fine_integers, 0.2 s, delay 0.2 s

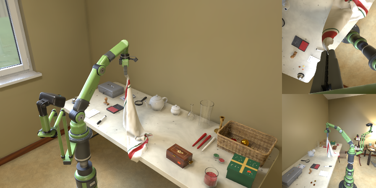R 311 335 478, 1 1 -100, 6 -100 -1, 2. Camera 363 -1301 1153, 3 89 -45, 100 -4 0
31123,33454,47753,-31328,-1000,-129,223

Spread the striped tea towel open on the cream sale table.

30704,34268,47418,-30777,-5911,-112,439
